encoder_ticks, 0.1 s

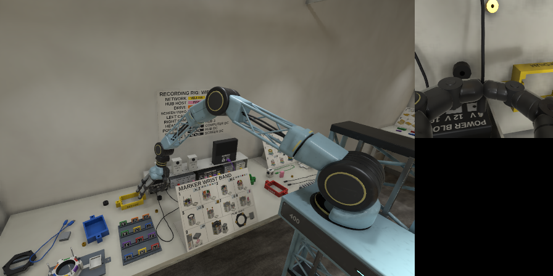R joints 75 71 12 69 0 36 -71, 430 -762 873, 22 -2 -98, 98 -1 22, 0, tips 0 -12 158, 30 94 176, 0 8 160, -30 95 176. Torso joints 691. Base. Camera 649 215 1636, -45 -80 -39, -88 47 5
2897,2850,2187,2835,2053,2453,1243,0,0,-12,158,30,94,176,0,8,160,-30,95,176,691,0,0,2048

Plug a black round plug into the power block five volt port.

2907,2912,2199,2756,2062,2496,1217,0,0,-3,152,30,95,176,0,-8,150,-30,95,176,691,0,0,2048
